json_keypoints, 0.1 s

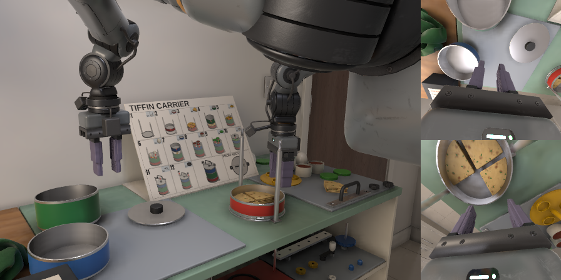R 510 -253 82, 0 0 -100, 90 -44 0, 71. L 600 200 170, 0 0 -100, 0 -100 0, 30. Base. Camera -148 489 414, 77 -59 -23, -60 -80 1
{"right": {"points": [509.1, -253.2, 202.2, 468.6, -233.3, 82.1, 550.5, -273.3, 82.4]}, "left": {"points": [600.0, 200.0, 289.8, 600.2, 175.0, 169.9, 600.4, 224.8, 169.8]}, "base": [0.0, 0.0, 0.000]}

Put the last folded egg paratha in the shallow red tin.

{"right": {"points": [502.6, -297.8, 203.2, 462.6, -276.8, 83.1, 543.4, -318.9, 83.4]}, "left": {"points": [600.4, 200.1, 290.3, 600.6, 175.1, 170.3, 600.7, 224.9, 170.3]}}
